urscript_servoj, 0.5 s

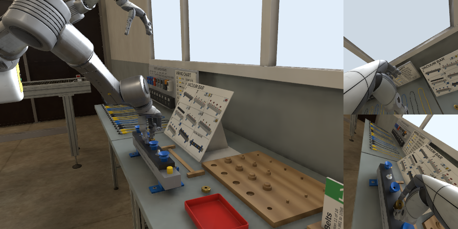R joints 43 97 -80 125 59 -17 21, 499 -415 96, -1 0 -100, 81 59 0, 14, tips 15 27 134, 16 68 136, 7 48 80, -11 43 71. L joints 110 37 -68 71 -102 89 -123, 674 -29 505, 0 0 -100, -100 0 0, 104, tips 9 10 133, 25 -112 135, 6 -113 135, -11 -113 131. Torso joints 769. Camera 85 -1242 415, 51 82 -24, 84 -54 -5
servoj([0.7571, 1.6898, -1.3925, 2.1808, 1.0362, -0.3030, 0.3657]) # right
rq_move(220) # right
set_thumb([0.015, 0.027, 0.134]) # right
set_index([0.016, 0.068, 0.136]) # right
set_middle([0.007, 0.048, 0.080]) # right
set_ring([-0.011, 0.043, 0.071]) # right
servoj([1.9244, 0.6414, -1.1798, 1.2350, -1.7843, 1.5533, -2.1405]) # left
rq_move(0) # left
set_thumb([0.009, 0.010, 0.133]) # left
set_index([0.025, -0.112, 0.135]) # left
set_middle([0.006, -0.113, 0.135]) # left
set_ring([-0.011, -0.113, 0.131]) # left
set_torso([0.769])

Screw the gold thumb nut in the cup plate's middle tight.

servoj([0.4450, 1.6179, -1.1188, 2.2773, 0.3461, -0.7677, 1.4706]) # right
rq_move(255) # right
set_thumb([0.016, 0.039, 0.132]) # right
set_index([0.018, 0.056, 0.132]) # right
set_middle([0.007, 0.048, 0.074]) # right
set_ring([-0.011, 0.044, 0.065]) # right
servoj([1.9252, 0.6416, -1.1794, 1.2349, -1.7839, 1.5540, -2.1408]) # left
